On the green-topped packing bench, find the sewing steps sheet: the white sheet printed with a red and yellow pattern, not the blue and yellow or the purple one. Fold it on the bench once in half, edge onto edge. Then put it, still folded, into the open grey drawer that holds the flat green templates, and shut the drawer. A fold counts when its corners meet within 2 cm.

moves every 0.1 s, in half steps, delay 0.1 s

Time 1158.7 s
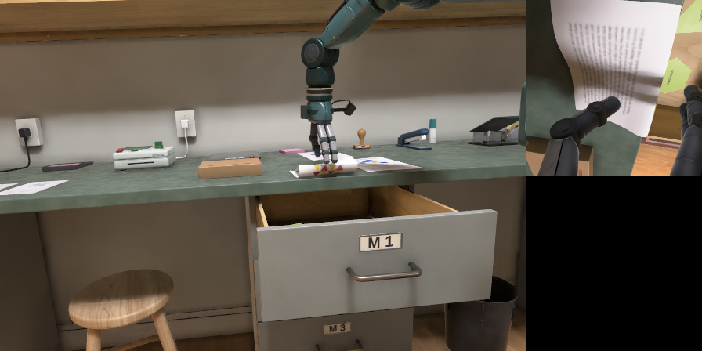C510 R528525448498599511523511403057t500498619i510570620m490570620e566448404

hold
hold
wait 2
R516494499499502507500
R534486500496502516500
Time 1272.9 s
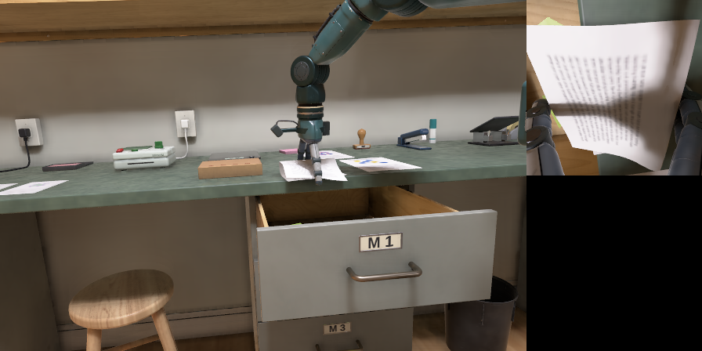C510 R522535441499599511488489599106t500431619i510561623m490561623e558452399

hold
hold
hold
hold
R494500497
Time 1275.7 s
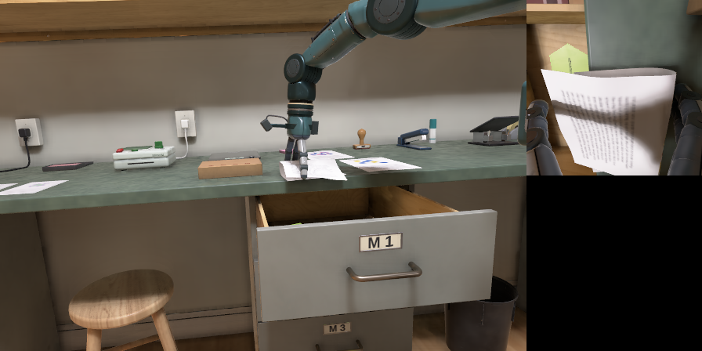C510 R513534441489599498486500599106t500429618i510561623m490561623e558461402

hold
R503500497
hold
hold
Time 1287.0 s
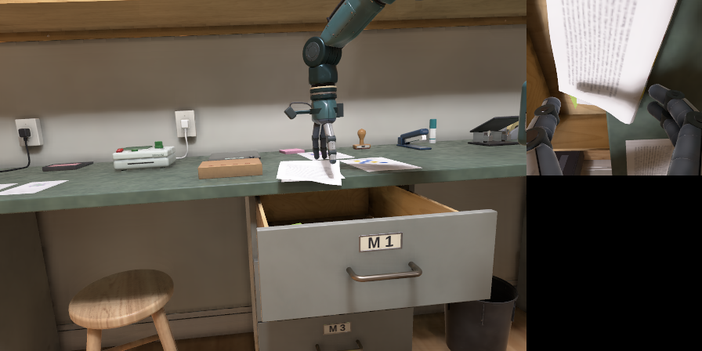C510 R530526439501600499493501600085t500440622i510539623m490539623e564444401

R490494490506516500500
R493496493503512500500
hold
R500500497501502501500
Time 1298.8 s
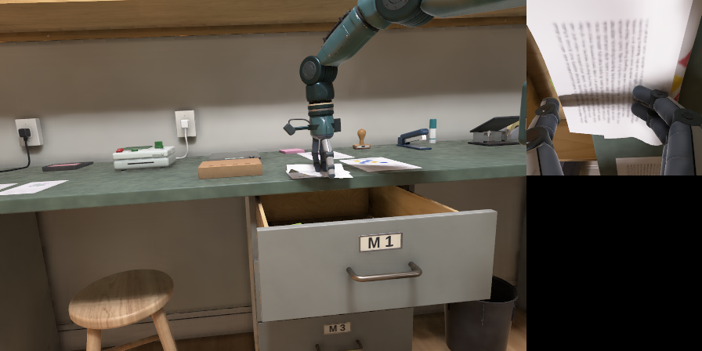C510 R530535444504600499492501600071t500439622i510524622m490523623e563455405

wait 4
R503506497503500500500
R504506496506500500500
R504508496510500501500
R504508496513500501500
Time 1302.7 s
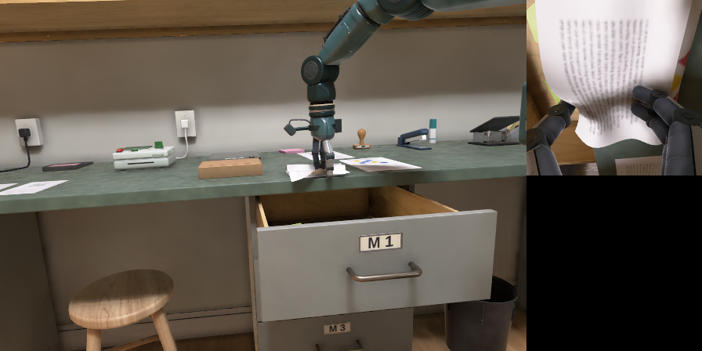C510 R530535444503600500491500600053t500456622i510523622m490523623e563455405

hold
hold
hold
Rt500511500
hold
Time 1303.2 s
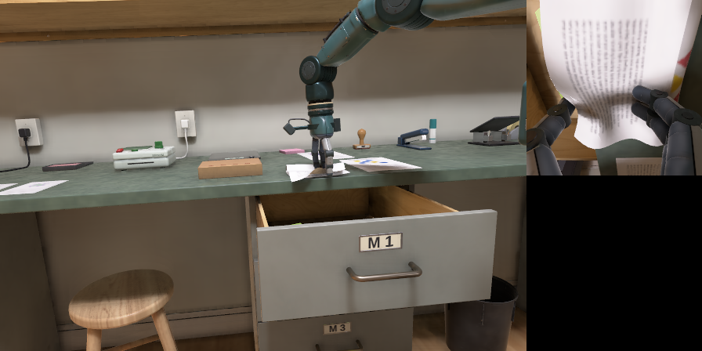C510 R530535444504600497491504600053t500456622i510524623m490523623e563456405

hold
hold
hold
hold
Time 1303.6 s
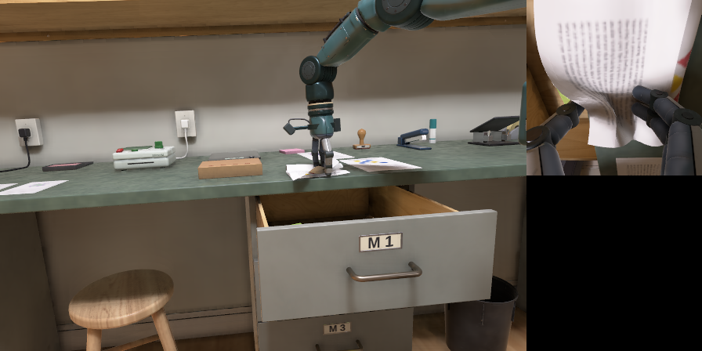C510 R530535444504600497491504600043t500466622i510524623m490523623e563456405

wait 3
Rt500485500
Rt500493502
Rt500494502
Rt500496502
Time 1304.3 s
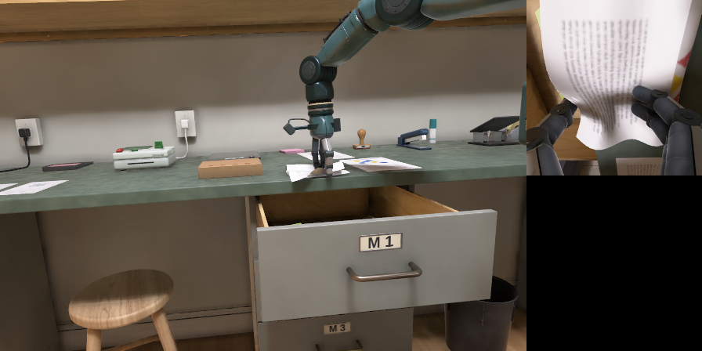C510 R530535444504600497491504600051t500458624i510524623m490523623e563456405

Rt500494501
Rt500493501
Rt500492500
Rt500492499
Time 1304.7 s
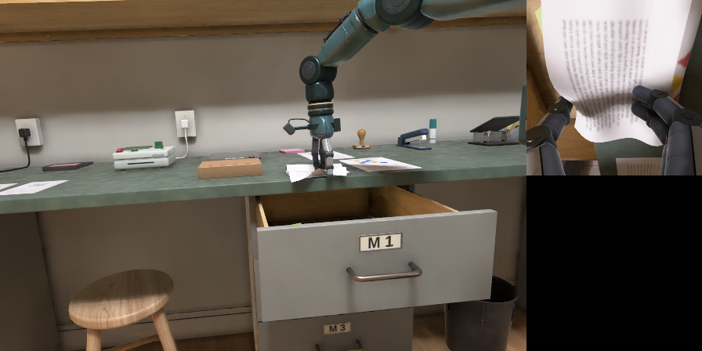C510 R530535444504600497491504600058t500451625i510524623m490523623e563456405

Rt500491499
Rt500492498
Rt500492498
Rt500492497
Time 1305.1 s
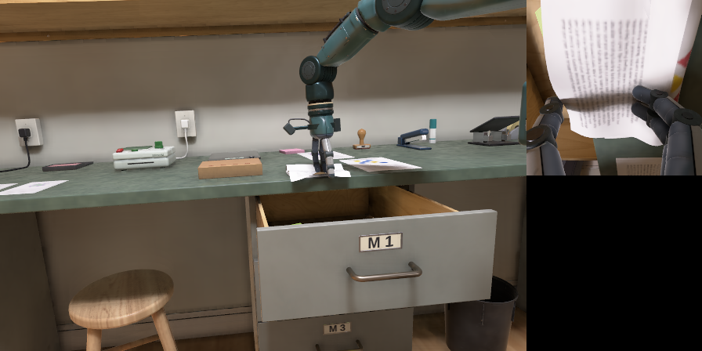C510 R530535444504600497491504600069t500440623i510524623m490523623e563456405

Rt500493498
Rt500495498
hold
hold
R504504501500500503500
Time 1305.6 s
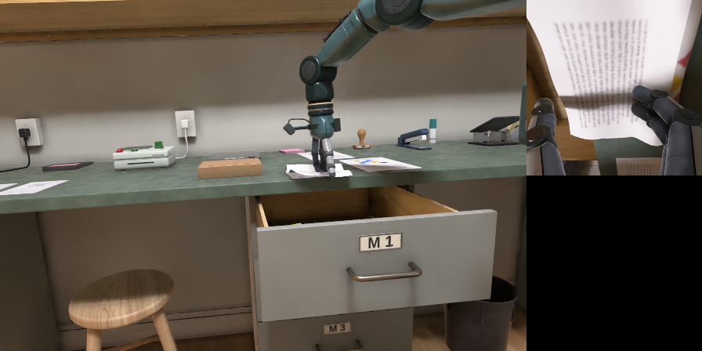C510 R530535444504600497491504600076t500433621i510524623m490523623e563456405

R504506504499500507500
R503504508
R503504514
R500506517
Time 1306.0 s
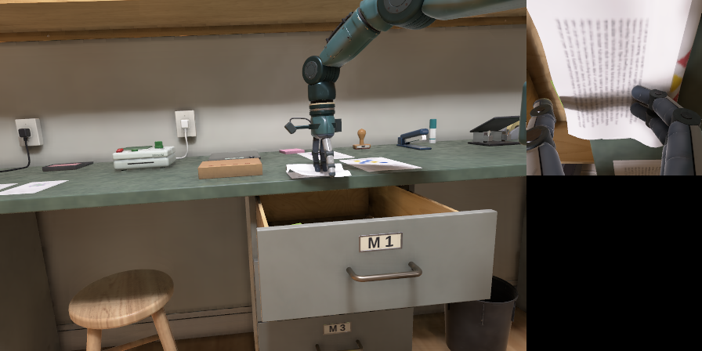C510 R530535445501600497491503600076t500432620i510523623m490522623e564457406

R501504516
R503504511
R503504508
hold
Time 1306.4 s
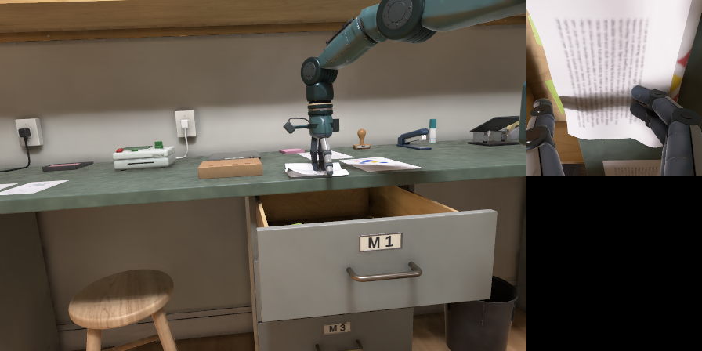C510 R530535449500600496491504600076t500432620i510523623m490522623e564464408

hold
hold
R506498497
R504490496
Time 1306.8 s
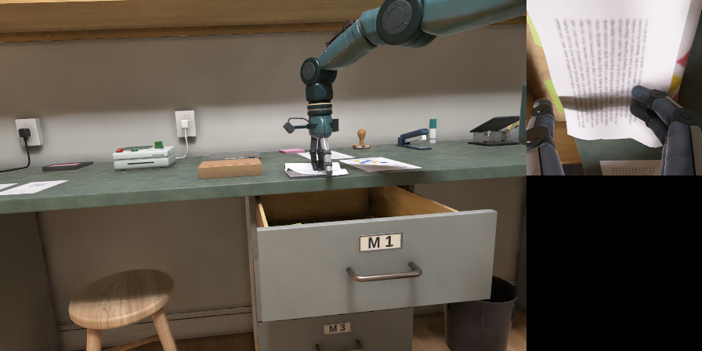C510 R530535450501600496491504600076t500432620i510523623m490522623e564464408

R506478494
R507470493
R510470493
R516476493503500500500
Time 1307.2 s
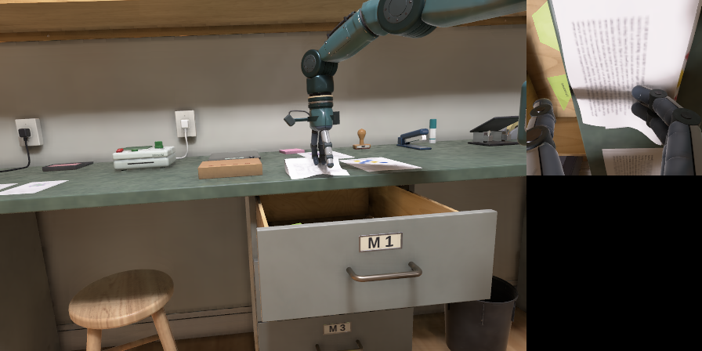C510 R531530449501600496491504600076t500432620i510523623m490523623e565459408

R523484494508500500500
R528490494513500501500
R527494493511500503500
R520498494507500501500
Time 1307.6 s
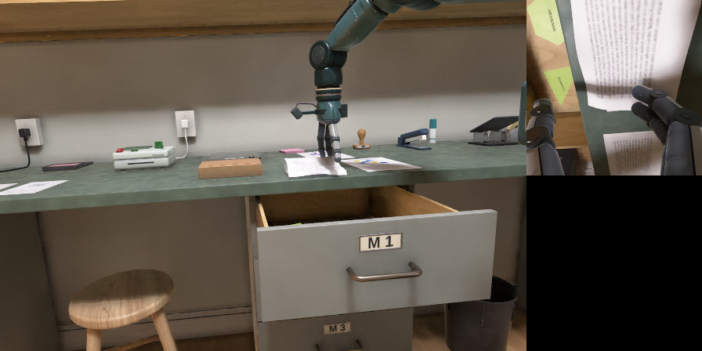C510 R536526449499600504491496600076t500432620i510523623m490523623e568445405

R511500497
hold
hold
hold
Ri500516500m500516500
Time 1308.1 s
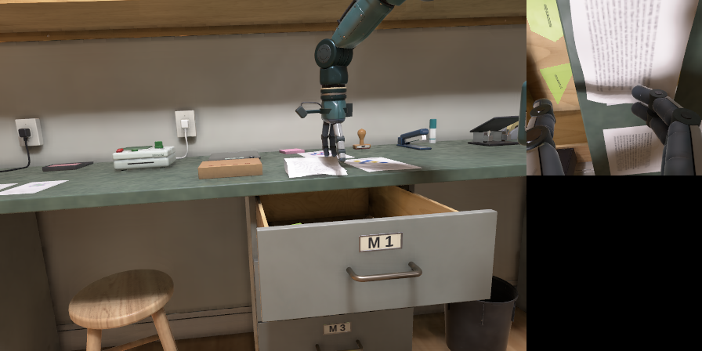C510 R537526449499600505491495599076t500432620i510523623m490523623e569444405

hold
hold
Ri500506500
hold
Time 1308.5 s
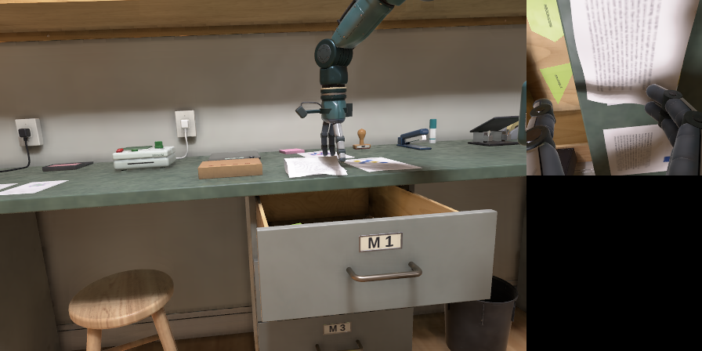C510 R537526449500600505491495600091t500432620i510537623m490537623e569444405

hold
Rt500501501
hold
Rt500501500
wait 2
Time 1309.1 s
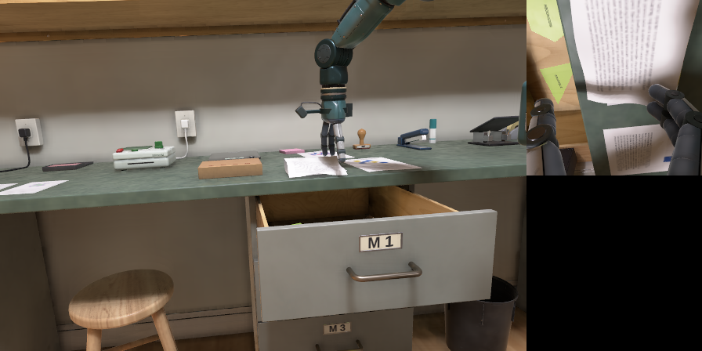C510 R537526449500600505491495600091t500433621i510539623m490539623e569444405

Rt500506501
Rt500509502
Rt500510502
Rt500511502
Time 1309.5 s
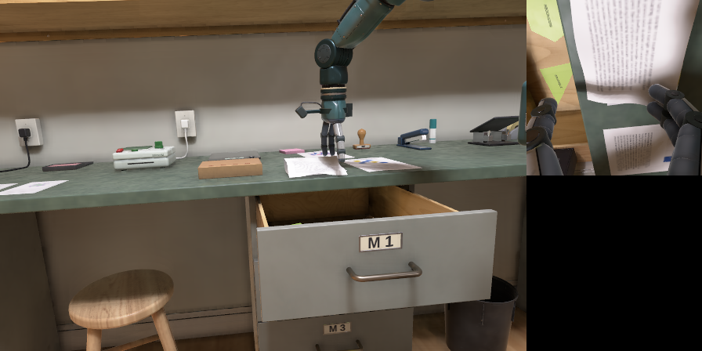C510 R537526449500600505491495600086t500439622i510539623m490539623e569444405

Rt500511501
Rt500511500
Rt500510499
Rt500510499
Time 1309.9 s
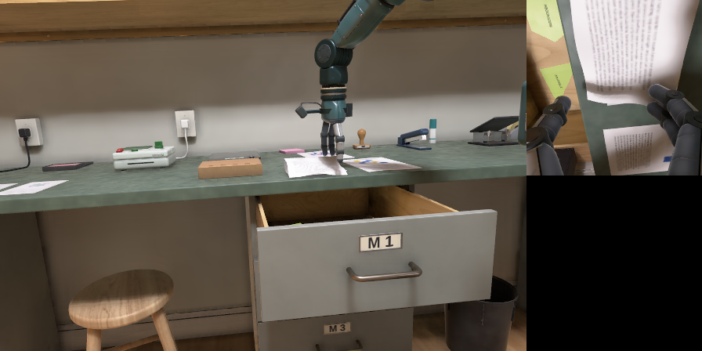C510 R537526449500600505491495600073t500452624i510539623m490539623e569444405

hold
Rt500504499
hold
hold
